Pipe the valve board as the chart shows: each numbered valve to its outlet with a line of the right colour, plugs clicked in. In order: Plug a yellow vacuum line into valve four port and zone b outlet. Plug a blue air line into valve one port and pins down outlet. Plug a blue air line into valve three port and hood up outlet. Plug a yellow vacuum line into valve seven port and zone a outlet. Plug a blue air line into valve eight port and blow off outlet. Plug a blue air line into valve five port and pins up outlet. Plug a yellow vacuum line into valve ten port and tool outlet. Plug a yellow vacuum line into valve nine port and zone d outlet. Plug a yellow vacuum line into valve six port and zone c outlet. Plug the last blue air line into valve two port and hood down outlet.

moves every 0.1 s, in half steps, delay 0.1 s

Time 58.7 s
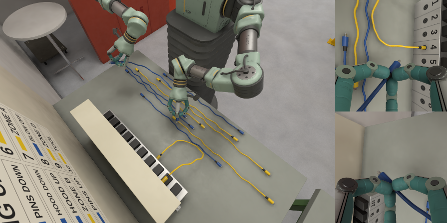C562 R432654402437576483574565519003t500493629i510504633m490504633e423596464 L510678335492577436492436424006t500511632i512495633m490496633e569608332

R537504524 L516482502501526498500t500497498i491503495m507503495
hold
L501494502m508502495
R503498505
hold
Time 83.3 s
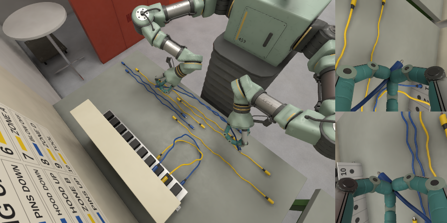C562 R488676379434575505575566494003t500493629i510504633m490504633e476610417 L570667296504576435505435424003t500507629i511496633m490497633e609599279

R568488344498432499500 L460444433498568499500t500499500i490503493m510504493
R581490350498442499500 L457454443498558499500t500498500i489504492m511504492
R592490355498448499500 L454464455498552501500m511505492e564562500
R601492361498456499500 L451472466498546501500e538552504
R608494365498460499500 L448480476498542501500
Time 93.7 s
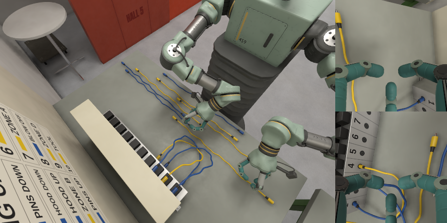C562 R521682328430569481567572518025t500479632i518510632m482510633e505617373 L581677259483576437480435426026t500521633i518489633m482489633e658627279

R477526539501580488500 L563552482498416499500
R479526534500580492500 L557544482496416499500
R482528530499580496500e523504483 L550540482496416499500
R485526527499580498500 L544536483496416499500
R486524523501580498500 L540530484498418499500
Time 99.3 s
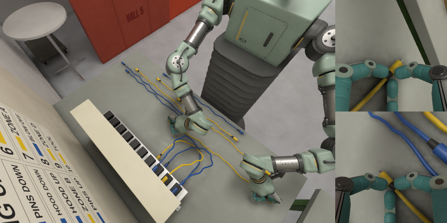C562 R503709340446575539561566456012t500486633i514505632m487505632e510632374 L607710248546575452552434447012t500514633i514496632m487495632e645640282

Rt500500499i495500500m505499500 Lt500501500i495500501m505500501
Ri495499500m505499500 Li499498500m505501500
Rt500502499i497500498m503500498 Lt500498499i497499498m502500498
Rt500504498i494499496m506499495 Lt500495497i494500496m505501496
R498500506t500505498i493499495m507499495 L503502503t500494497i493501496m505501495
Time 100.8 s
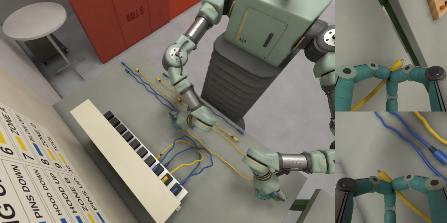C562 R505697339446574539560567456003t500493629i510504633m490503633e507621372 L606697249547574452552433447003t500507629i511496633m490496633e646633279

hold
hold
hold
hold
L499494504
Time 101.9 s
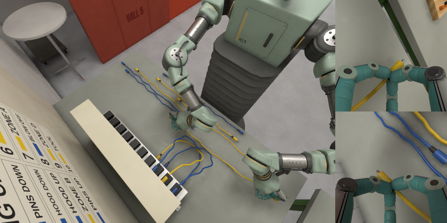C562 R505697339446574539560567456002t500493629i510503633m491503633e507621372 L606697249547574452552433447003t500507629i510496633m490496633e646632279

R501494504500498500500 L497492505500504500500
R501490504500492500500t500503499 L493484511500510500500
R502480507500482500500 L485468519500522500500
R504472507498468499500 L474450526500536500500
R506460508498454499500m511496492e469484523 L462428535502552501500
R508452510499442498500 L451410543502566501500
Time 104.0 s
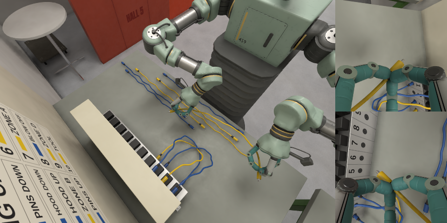C562 R507674341439576479572564525002t500494629i510504633m491503633e487613393 L579656268477576440473436428003t500507629i510496633m490496633e657619277

B500492500
B500477500
B500461500
R491498512 B500448500
B499441500
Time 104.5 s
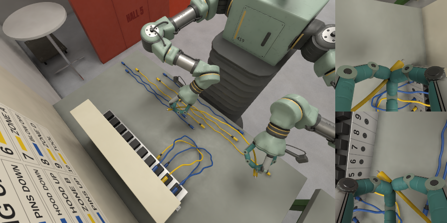C562 R505674343439576479572565525002t500494629i510504633m491503633e481613399 L577656270477577440474436428003t500507629i510496633m490496633e651619282

R496498507498498499500 B499439500
B499444500
B500455500
B500471500
B500487500
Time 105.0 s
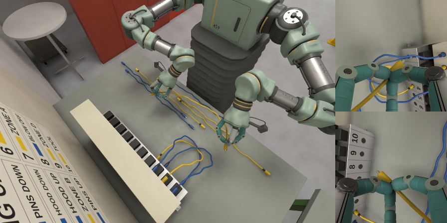C562 R482674368440577478572564525002t500494629i510504633m491503633e463614418 L553655295478576439473435429003t500507629i510496633m490496633e632619302

hold
hold
hold
hold
hold
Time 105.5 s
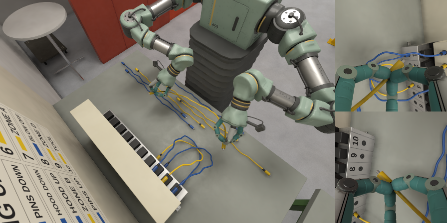C562 R481674368439576478572565526002t500494629i510504633m491504633e460614420 L553656295477577440474436428003t500507629i510496633m490496633e630619305

hold
hold
hold
hold
hold
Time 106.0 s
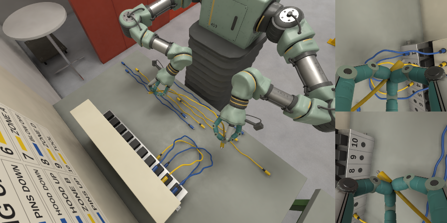C562 R480674369439576478572565525002t500494629i510504633m491504633e460614421 L552655296477576440473435428003t500507629i510496633m490496633e630619305

hold
hold
R499500498500496500500 L488494507500504500500
R497502487500490500500 L473494509500510500500
R493506471500478500500 L442490516500522500500
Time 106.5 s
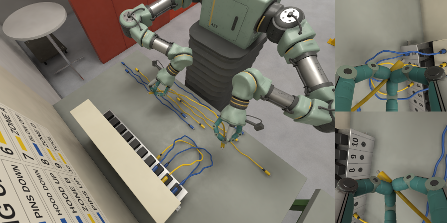C562 R480674368439576478572565526002t500494629i510504633m491504634e460614421 L552655296477576440473436428003t500507629i510496633m490496633e630619305

R489510456500466500500 L411486522500532500500
R482516442500456500500 L379484528500544500500
R476520427500450500500 L355484532500550500500
R470526418498450499500 L342488526500550500500
R468532411498456499500 L337492513498544501500
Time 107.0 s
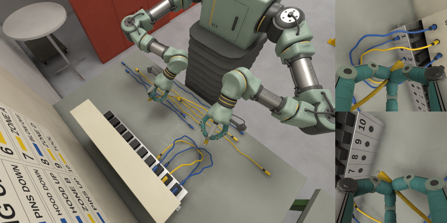C562 R478677359446577466565564541002t500494629i510504633m491504634e459624426 L534654299465577447458436436003t500507629i510496633m490496633e618622304

R467542406498468499500 L339500490498530501500
R467550406 L345510469499518502500
R468552411498490501500 L362518457
R469552421 L384524453
R469550430 L405530452
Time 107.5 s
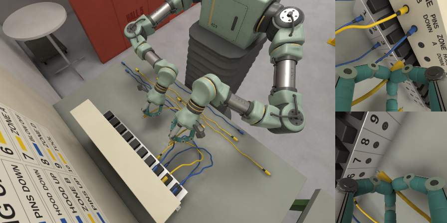C562 R472686340454577456556564554002t500494629i510504633m491504634e462631425 L502655297455577455445436446003t500507629i510496633m490496633e595627306

R467548437 L421532454498500501500
R470542449 L440530461
R477532463 L456524472
R487518478 L476516483
R494508492
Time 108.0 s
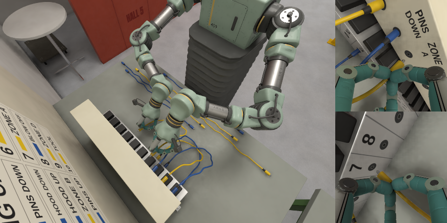C562 R465696327454577455555564554002t500494629i510504633m491504634e468635419 L486661288454577455445436446003t500507629i510496633m490496633e582630311

hold
R501498502
hold
hold
hold
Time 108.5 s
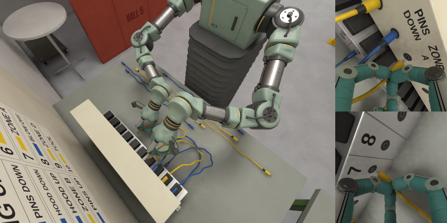C562 R464697326454576455555564554002t500494629i510504633m491504634e469636418 L485662287454576455445436446003t500507629i510496633m490496633e581630311

hold
hold
R503496503
L501496502
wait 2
R499498498
R498498493
R495500486 L498498501
R495500486 L492500498
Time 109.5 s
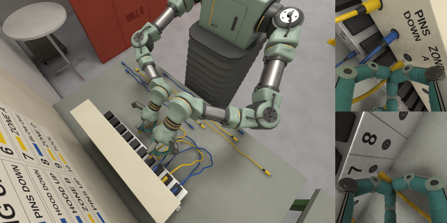C562 R465697325454576455555564554002t500494629i510504633m491504634e470636417 L485662287454576455446436446003t500507629i510496633m490496633e581630311

R495502486 L488502497
R497502489 L485502496
R497504489 L484504498
R498504491 L486504498
R497500495 L488504499
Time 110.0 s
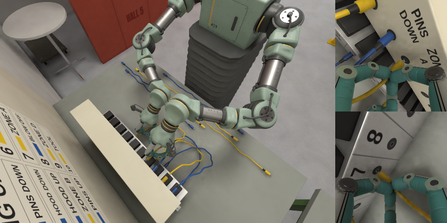C562 R463698322454577455555564554002t500494629i510504633m491504634e472636415 L482664285454576455445436446003t500507629i510496633m490496633e579630312

R497496497 L490504499
R494492498 L492500498
R494490498 L495496497
R492488500 L495492495
L495490495
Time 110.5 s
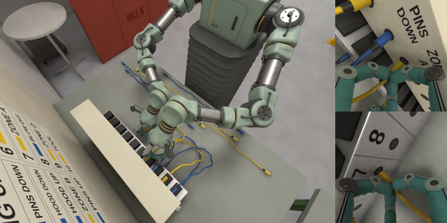C562 R463698321454577455555564554002t500494629i510504633m490504634e472636414 L481664285454577455445436446003t500506629i510496633m490496633e577630313

R492490500 L495490495
hold
hold
hold
R493496496t500504499i487494491m513494490 L493496494t500497499i487506491m513506491
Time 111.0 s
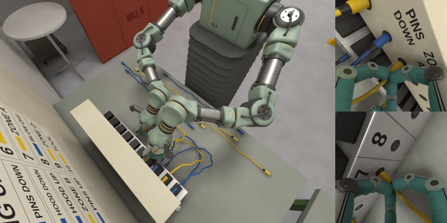C562 R463697321454577455555564554002t500494629i510505633m491504634e472635414 L480664284454577455445436446003t500506629i510495633m490495633e577630313

R487496493t500507496i482491485m518491485 L490498491t500493496i483509486m517509486
R483496487t500507495m519490484 L485498488i482509485m518510485
R479494484t500507495i481490484 L483496485t500493496
R479494486 L483494485i482510484
R484494490 Lm519511484
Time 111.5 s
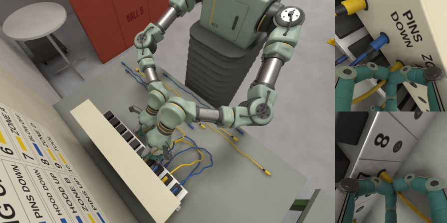C562 R462697320454577455555564554002t500496628i510506634m491505634e473635413 L479664283454577455445436446002t500504628i510494633m490494633e575629314

R492496498 L495496495
R498496501 L502498501
R502498507 L507498504
R506498510t500506496 L509498506
L508496508
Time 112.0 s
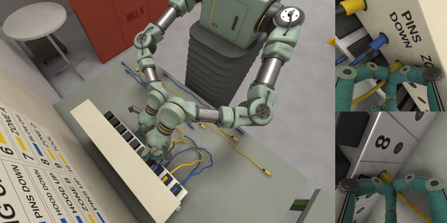C562 R461698320454577455555564554001t500496628i510505634m491505634e473635413 L479664283454577455445436446002t500504628i510494634m491494633e575629314

hold
L507496506
R505494505
hold
hold
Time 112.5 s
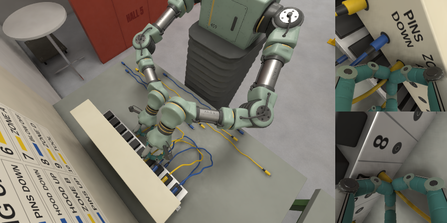C562 R462698320454576455555564554001t500495629i510504634m490504634e472635414 L480664283454576455445436446001t500505628i510496634m490496634e577630313

hold
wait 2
R507496506t500506496i483492485m518492484 L506496508t500494497i483508486m517509485
R508496508t500501500i490496491m511496491 L508496510t500499500i490504491m510505491
R511494511t500491503i501502497m499503497 L511494513t500509503i501498497m499498497
R515490514t500493504i501503499m498503499 L514488516t500508504i501497499m498497499
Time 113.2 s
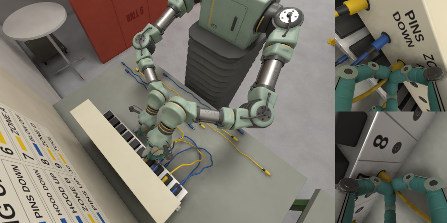C562 R462698320454576455555565553001t500494629i510504634m490503634e472635414 L480664284454576455446435446002t500506629i510496634m490496634e577630313

R520478520t500487504i507507499m493507499 L518476519t500513503i506493499m493493499
R522466527t500492501 L523466523t500508501e507496496
R530458543t500496500i505503500m496503500 L545462526t500504500i504497500m496497500e530496487
R540450560i501500500 L577460531e558498478
R549444581 L613460542
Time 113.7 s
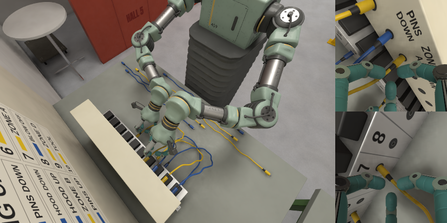C562 R466694324454576455555565553021t500481633i516510632m484509632e470634416 L484660287454576455446435446021t500519632i516490632m484490632e580629312

R553436597 L639462554m500501500
R545434609 L652464565
R533438616502504501500t500496500i504502500m496502500 L653472572501496498500t500502500i502499500m498499500
R503460629502514501500t500487500i511506500m489506500 L622492578501488498500
R473486642502522501500t500485504i518510509m483510509 L582516582501478498500
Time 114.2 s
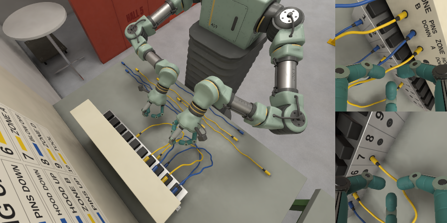C562 R474682342454576454555565553022t500481633i517510632m483510632e461631426 L509653297454576454446435447022t500519632i516490632m484491632e601627305

R447508652500530500500t500481512i522513514m478512514 L542534582501472498500
R432520656501534498500t500483513 L520544582500468500500
R426524654500536500500t500488508 L508548581500466500500
R424526654500538500500 L507552583500464500500
R424528654502540501500 L507554583500460500500
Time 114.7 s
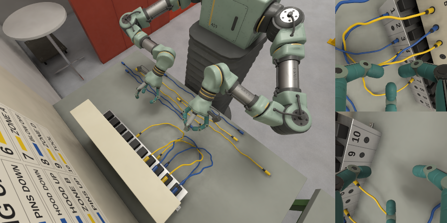C562 R465682371447576464564565542077t500455647i541524646m459523646e452630446 L520659312463576447456435438025t500521632i518489632m482489632e600627306

R424526652501546502500t500498499 L509556583500456500500e383454521
R428522646501558502500t500499500 L506560578500444500500e355414532
R434520638499570502500 L506562572498430499500
R443518621499580502500 L505562559498420499500
R449518606499586502500 L505560551498414499500
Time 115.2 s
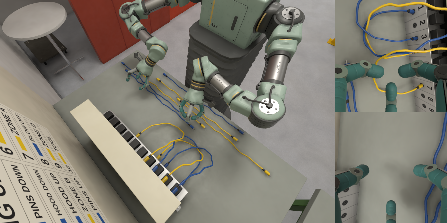C562 R450688401437576484574565519080t500452646i542524646m458524646e449631468 L522671328481576438478435427025t500521632i518489632m482489632e576617310

R455516590501588502500 L505558545498414499500
R461512577501588502500 L503556542498414499500e404494572
R466510565501588502500 L502556538498414499500e425514565
R469508560501586502500 L503554534498416499500
R471506554501580502500 L504550530500422500500
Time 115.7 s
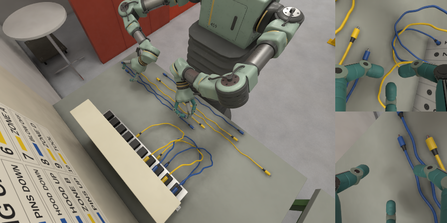C562 R441692419437576518573566479080t500452647i542524646m458524646e449628469 L523683336516575435517434427025t500521632i518489632m482489632e552610325

R475504549501572502500 L503544526500432500500
R481504539502554501500 L503532519499448502500
R489502526502538501500 L503522513499464502500
R494498513 L504510507499480502500
R498498506500510500500
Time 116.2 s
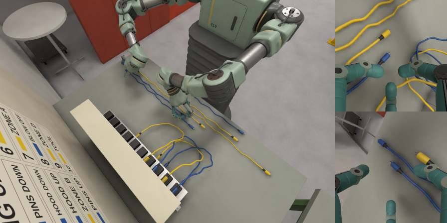C562 R435694430453574548552567447080t500452647i542524646m458524646e447624466 L523692342545574451550433445025t500521632i518489632m482489632e544614332

hold
hold
R504496501
hold
hold
L504498499
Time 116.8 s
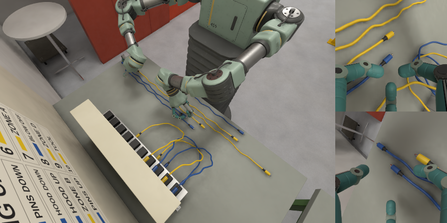C562 R435694431456575550550567444080t500452647i542524646m458524646e447623466 L524693342547574452552433447025t500521632i518489632m482489632e544614333

R504496499 L505498497
hold
R505496497 L505498497
hold
hold
hold
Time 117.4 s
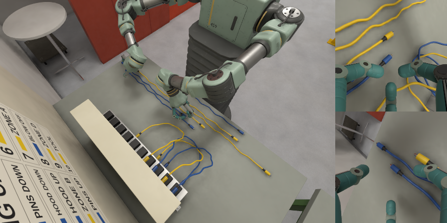C562 R435694431456575550550567444080t500452647i542524646m458524646e447623466 L524693342547574452552433447025t500521632i518489632m482489632e545614332

R496500501496496501500 L504500501
R487504503491490502500
R470514504481482503500 L504502501
R457522505474476505500
R455534505474476505500 L504502499
R462540502480480505500 L502502499
